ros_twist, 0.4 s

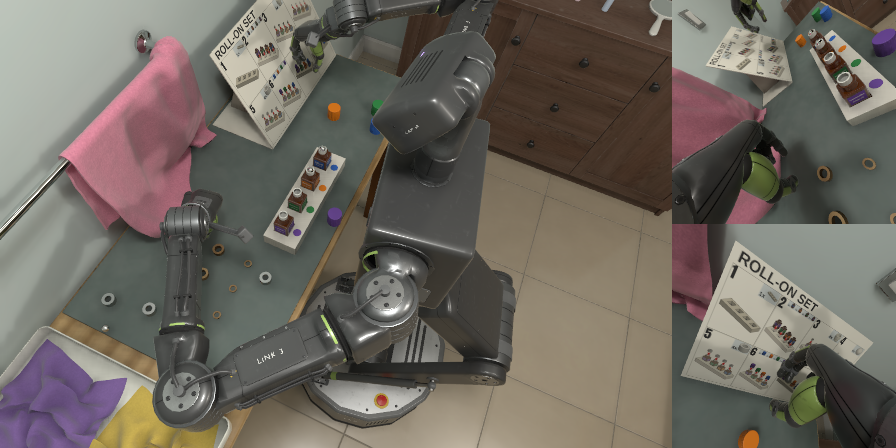R 352 -426 982, 0 1 -100, 91 -42 -1, 33, tips 15 23 124, 23 71 125, 6 71 125, -10 41 66, -21 39 60. L 443 45 899, 19 1 -98, -12 99 -1, 18, tips 15 -23 124, 15 -70 126, 6 -43 74, -10 -40 66, -21 -39 60. Base. Camera 95 491 1836, 7 -49 -87, -97 -25 6

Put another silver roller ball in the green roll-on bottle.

right_twist: {linear: {x: 0.000, y: 0.000, z: 0.000}, angular: {x: 0.00, y: 0.00, z: 0.00}}
right_gripper: {position: 0.033}
right_thumb: {thumb_x: 0.000, thumb_y: 0.000, thumb_z: 0.000}
right_index: {index_x: 0.000, index_y: 0.000, index_z: 0.000}
right_middle: {middle_x: 0.000, middle_y: 0.000, middle_z: 0.000}
right_ring: {ring_x: 0.000, ring_y: 0.000, ring_z: 0.000}
right_little: {little_x: 0.000, little_y: 0.000, little_z: 0.000}
left_twist: {linear: {x: 0.092, y: 0.143, z: -0.029}, angular: {x: 0.02, y: -0.03, z: -0.27}}
left_gripper: {position: 0.018}
left_thumb: {thumb_x: 0.000, thumb_y: 0.000, thumb_z: 0.000}
left_index: {index_x: 0.000, index_y: 0.000, index_z: 0.000}
left_middle: {middle_x: 0.000, middle_y: 0.000, middle_z: 0.000}
left_ring: {ring_x: 0.000, ring_y: 0.000, ring_z: 0.000}
left_little: {little_x: 0.000, little_y: 0.000, little_z: 0.000}
cmd_vel: {linear: {x: 0.000, y: 0.000}, angular: {z: 0.000}}
